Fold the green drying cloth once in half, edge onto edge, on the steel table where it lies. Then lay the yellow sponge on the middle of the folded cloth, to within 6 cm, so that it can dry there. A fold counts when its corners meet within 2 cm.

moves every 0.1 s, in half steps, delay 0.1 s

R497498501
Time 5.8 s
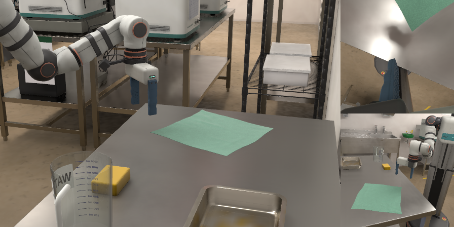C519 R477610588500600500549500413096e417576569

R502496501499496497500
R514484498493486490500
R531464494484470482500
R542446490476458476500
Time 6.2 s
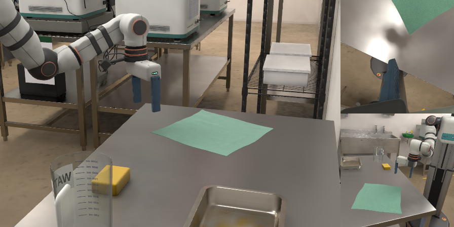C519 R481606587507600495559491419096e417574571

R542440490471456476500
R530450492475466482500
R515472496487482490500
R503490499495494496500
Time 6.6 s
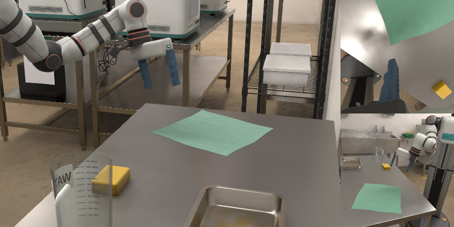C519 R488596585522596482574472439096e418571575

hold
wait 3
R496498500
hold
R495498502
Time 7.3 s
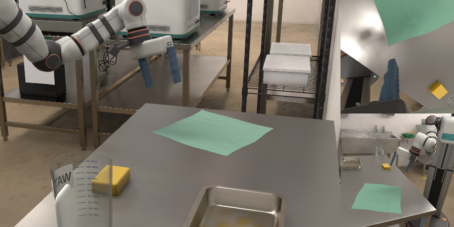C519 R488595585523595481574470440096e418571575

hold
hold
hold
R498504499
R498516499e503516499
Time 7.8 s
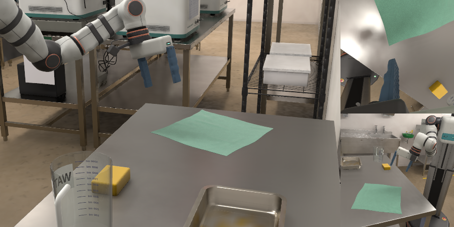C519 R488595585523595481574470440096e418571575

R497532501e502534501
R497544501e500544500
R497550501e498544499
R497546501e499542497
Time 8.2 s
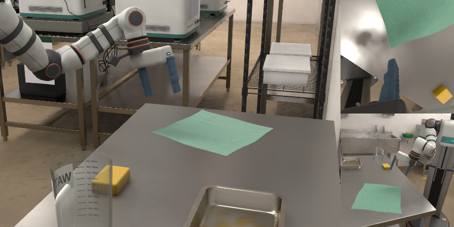C519 R488605585523596481574470440096e418580575

R497538501e500540500
R497536501e502540501
R497530501e504538502
R497514501e504524502
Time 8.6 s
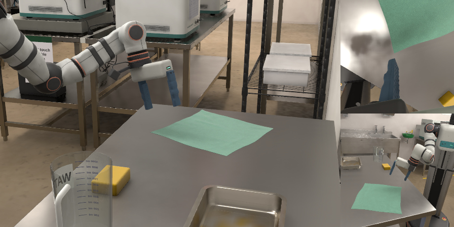C519 R488613585523596481574470440096e418586575

hold
hold
hold
hold
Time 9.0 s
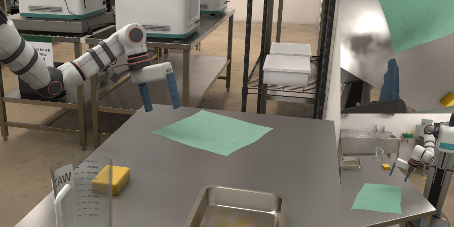C519 R488614585523595482574470440096e418589575

R497506501504502500460
R498514499512506499460
R499516497514508498460
R498518499514508502460
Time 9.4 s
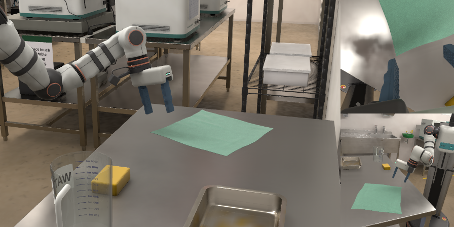C519 R488616585523596487572474435056e417591573

R498520499516506509475
R498526499515506516500
R500532500513506525500
R499536502511506534500
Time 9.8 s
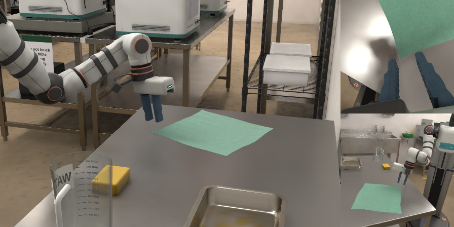C519 R488621584514599496570487430031e420592569

R497538501506504525500
R498534499502502510491
R502520495500500500500
R508508488501498498491
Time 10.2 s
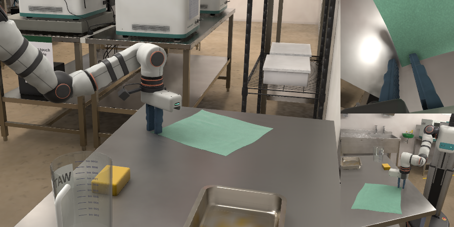C519 R489629584499600500569501428021e426590565

R514508484
R516508483500500500487
R516508483
R513508486
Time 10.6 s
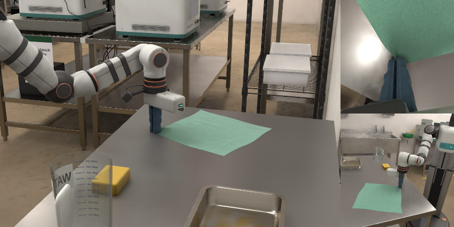C519 R492629581500600500570500428001e428589563

R509508491
hold
hold
hold
R523492502507490494500
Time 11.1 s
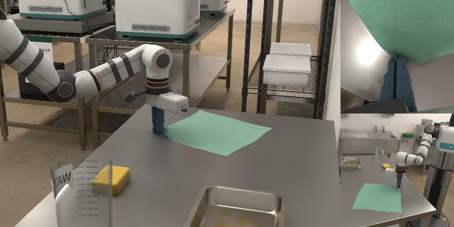C519 R493629579500600500570500428001e430588561

R550476505512482488500
R567464506504482482500
R574460507495484478500
R582462508502490477500
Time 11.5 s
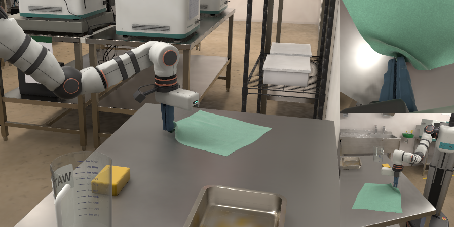C519 R505624579508600504577496437001e437582562

R586466508513496477500
R584472503513500471500
R577476500507502466500
R580482497505502465500
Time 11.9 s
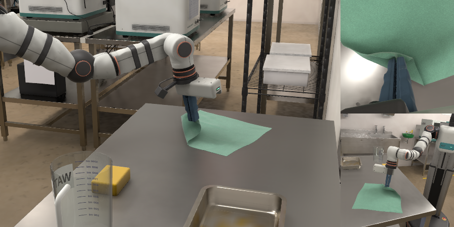C519 R521618580523597510578488439001e443574562

R586486489504500467500
R576490462503500475500
R556492435501502483500
R527494416
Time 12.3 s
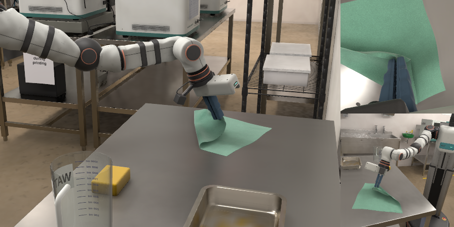C519 R538616576542590513574474438001e448565560

R503498407499500497500
R486504410490500507500
R475508419481504513500
R470512431477504516500
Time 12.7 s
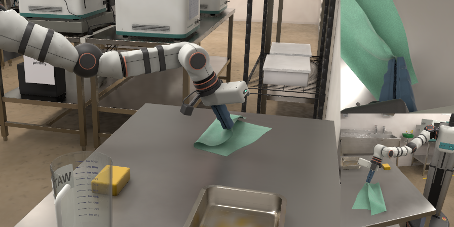C519 R541616557544589511573472438001e449568550

R469514447481504513500
R477510468488502508500
hold
hold
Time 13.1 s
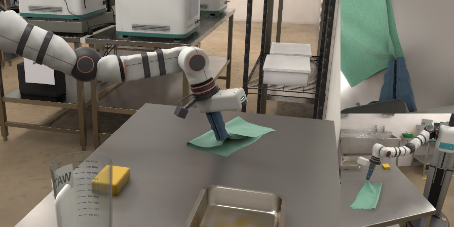C519 R536619545535593498574471439001e448570547

hold
hold
hold
R492514499514498502500
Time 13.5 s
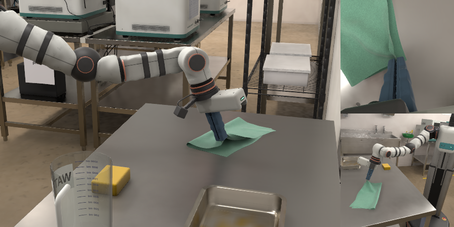C519 R536619545535594498574471440001e448570547

R489526495527496503511
R492518494521496503500
R496504498
hold
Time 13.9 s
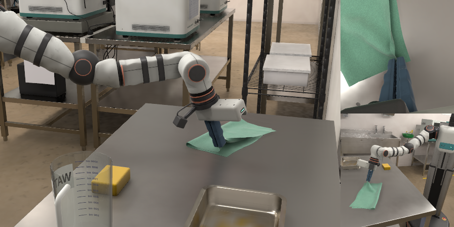C519 R534623544533594511576481438001e448570543

hold
hold
hold
hold
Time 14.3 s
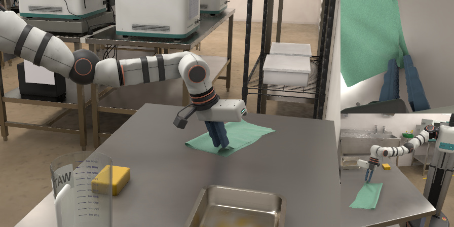C519 R535623544533594511576480438012e448570543

R496498500500500500509
R495496502
R497492501
R497484501
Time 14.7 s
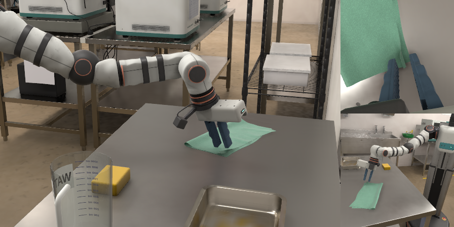C519 R534623544533594511576481438021e448571543

R496478500
R496484500
hold
hold
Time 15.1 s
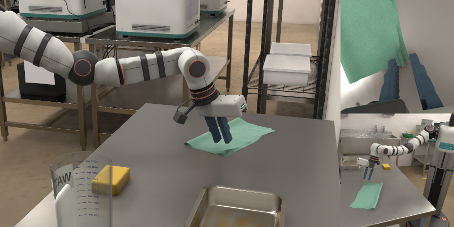C519 R534620544533594511576480438021e448571542

hold
R497496501
hold
Re502510496
Re502518496
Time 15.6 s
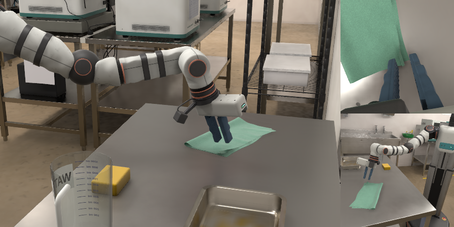C519 R534620544533594511576481438021e448570542

R497496501e502522495
R497494501e502522495
Re504526495
Re506526496
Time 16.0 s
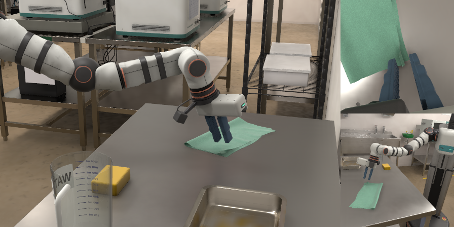C519 R534620544533594511576480438021e448575542

Re505526498
Re507526499
Re507526499
R497498501e507522499
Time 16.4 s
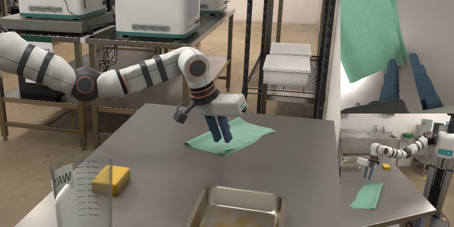C519 R534619544533594511576480438021e449582541

Re506518501
Re506514501
Re504512500
R496500500
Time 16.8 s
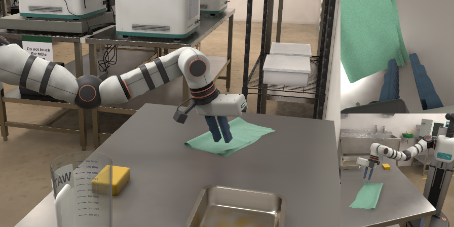C519 R534619544533594511576480438021e451586542

Re503506499
hold
hold
hold
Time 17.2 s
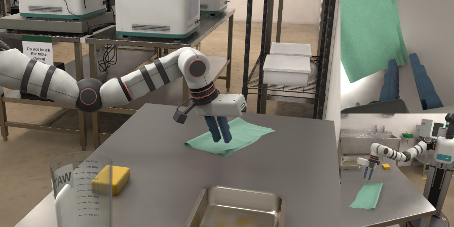C519 R534620544533594511576481438021e451588542

hold
R486514516503500517491
R476528529507498529500
R480536526512496521500
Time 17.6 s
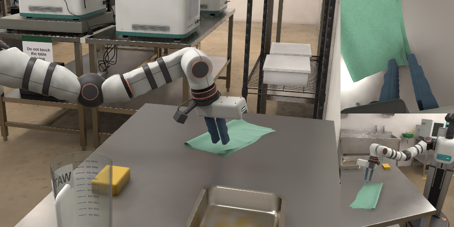C519 R533622546525596513578488438012e452585543

R491538511519496506506
R496524498513498499500
hold
hold
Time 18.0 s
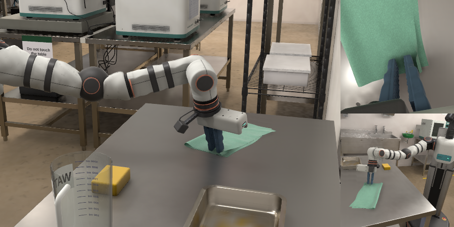C519 R531628548519595523579499439017e453581544

R499504502500500500506
hold
R498504499500500500507
hold
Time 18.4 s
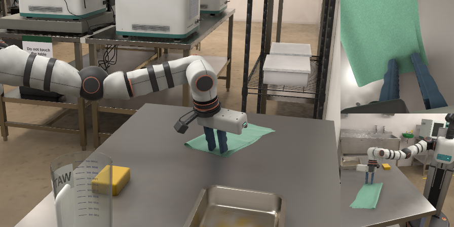C519 R531628548519595523579499439029e453581543

hold
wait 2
R500504500
hold
hold
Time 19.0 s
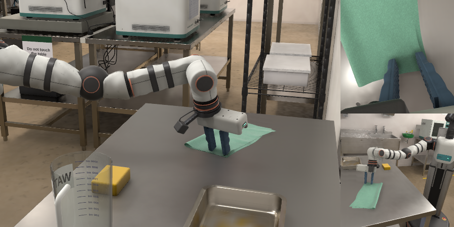C519 R531628548519595523579499439031e454580544

hold
hold
hold
R498504499
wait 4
R500502500498500499500
R500488500492502499500
R497472501485502500500
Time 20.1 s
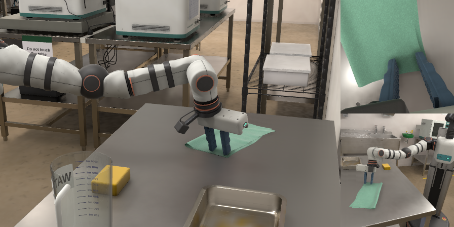C519 R532628548519596522579498439031e454580544

R497462503483502499500
R496460500484502497500
R496474500489500500500
hold
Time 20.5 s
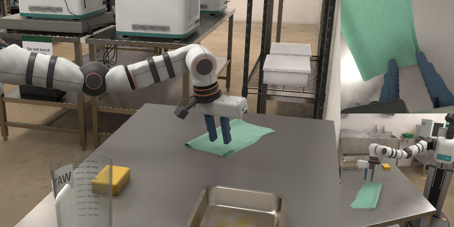C519 R532620548521597511578490439031e454579547

hold
hold
R503498532500494491500
R510496566498486484500
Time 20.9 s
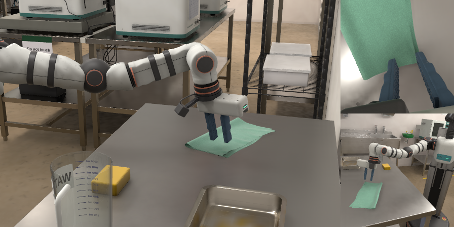C519 R532620549521597510579490439031e454577548

R514498585497482481500
R519498594497480477500
R521498595495482472500
R522498593492484468500
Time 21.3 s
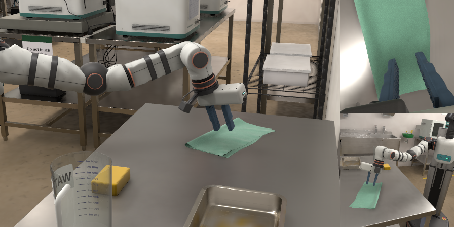C519 R537620568534593511584475451031e452581556

R523500589489488462500
R526502584486490458500
R526504569488496459500
R524510555490500463500
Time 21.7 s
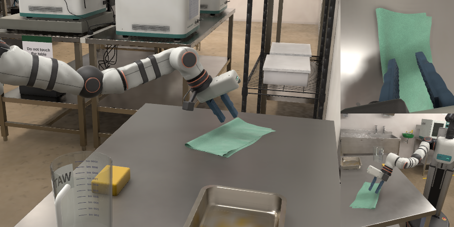C519 R543620586558581507577448462031e447586566

R517522534494500475500
R510532518
R504522506
hold
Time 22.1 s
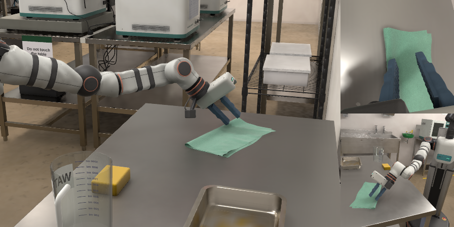C519 R546626593569573504569437465031e444587571

R495498502
R491498505
R489498504
R491498505
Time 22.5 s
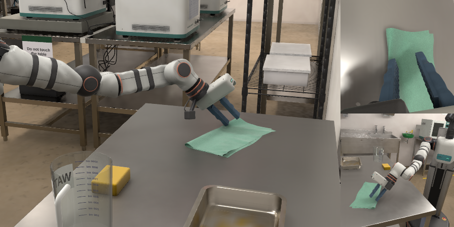C519 R546626594569572504569437464031e444587572

R491500505
R491498505
R494498504
R497496503
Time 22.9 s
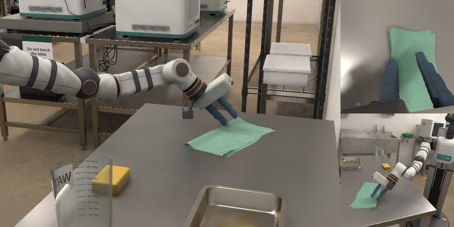C519 R545626594569572504569437464031e443589572

R496488498
R494478495
R491470491
R491468491
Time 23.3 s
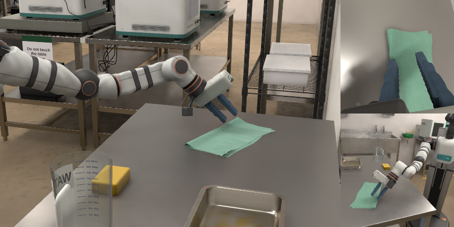C519 R544623594569572504569437464031e443590572

R494478495
R496492500
hold
hold
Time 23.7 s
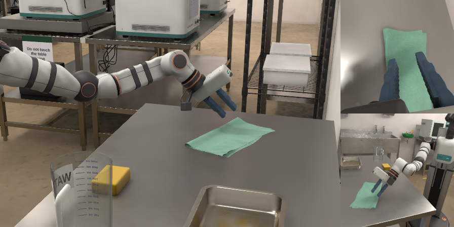C519 R543619593569572504569437464031e442591571

R499500488517510506511
R500502476534520513522
R502504472538524517500
R501504474536524518523
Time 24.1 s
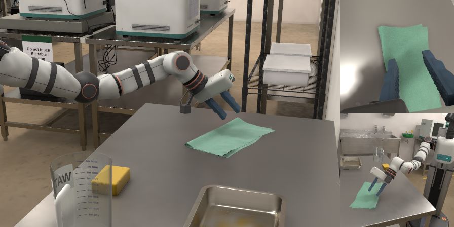C519 R544620590565575509568448448052e443591569

R501506474536524518500
R501504474536524518511
R499506473533524519500
R499506473532526521511
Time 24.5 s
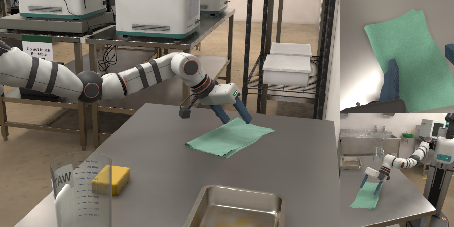C519 R545621584557580520561475425076e447589563

R499502473532526521500
R500500476530522520500
R498498484518514513500
hold
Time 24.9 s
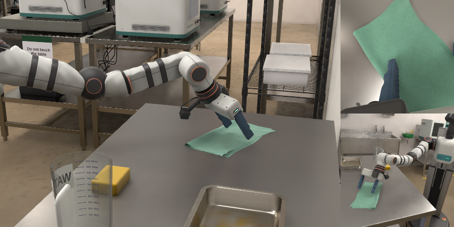C519 R545623578549582529548503412087e450585557

hold
hold
R497512501
R497522501
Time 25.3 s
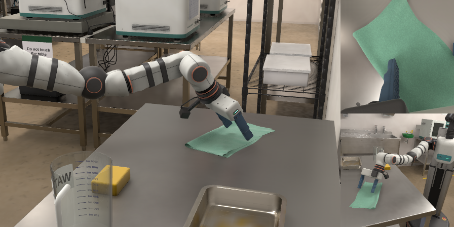C519 R545623578549582529548503412087e451584557

R497524501
R496518500
R496510500
R495508502502500501504
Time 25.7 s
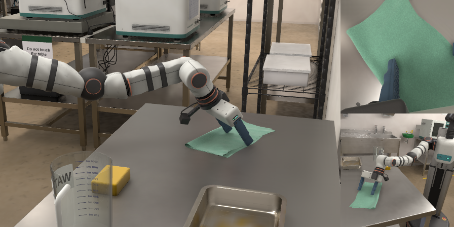C519 R545627578549582529548502412087e450585557

R496508505
R492508507503500503508
R491508511
R491508509
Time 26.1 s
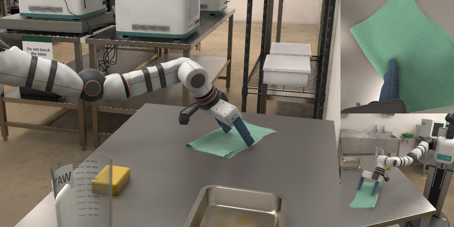C519 R545627579550582529548501412095e450586557

hold
hold
hold
R494498504
R495490502503500503490
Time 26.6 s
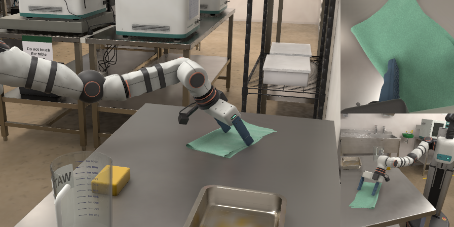C519 R544627579550582528548501412095e449587558

R502488496501502503500
R504486491498502499500
R505492489
R505498489
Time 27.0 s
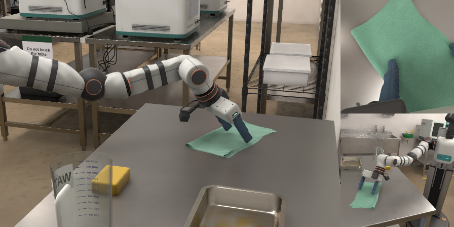C519 R545625578550582528547501412085e450586558

R503506493
R499512497
R497512501
R496510500
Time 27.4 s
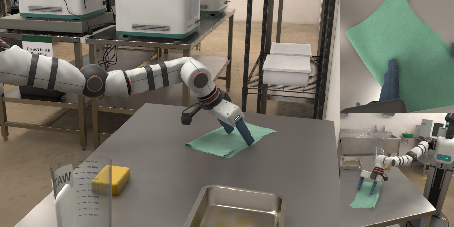C519 R546627577550582528547501412085e451583557

hold
R497506503501500503505
R495506506
R491506509502500501509
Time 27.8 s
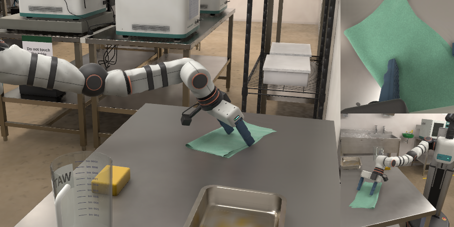C519 R546627577550582527547500412090e451583558

R489506510
R491506509
R492506507
hold
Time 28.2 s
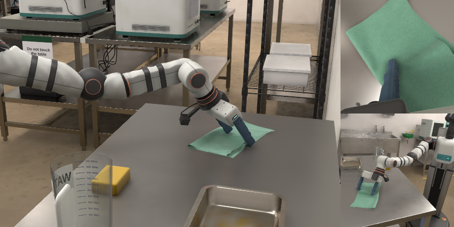C519 R545627579551582527547500412095e450586558

hold
hold
R497504503
R497496503e502484501
R495484502e502472501
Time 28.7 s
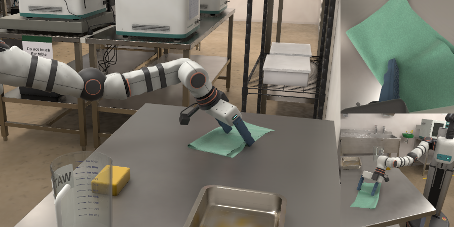C519 R545627579551582527547500412095e450586558

R495468502e503464499
R496454500e503456499
R496446500e503452499
R496440500e503450499
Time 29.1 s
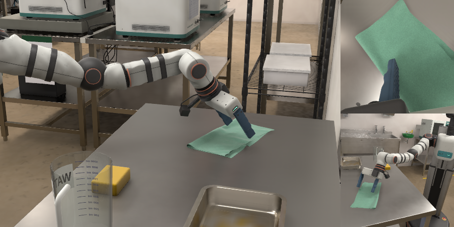C519 R545619579550582528547501412095e450579558

R496446500e502452501
R497452501e502452501
R497456501e502452501
R496456500500500500500e502454501
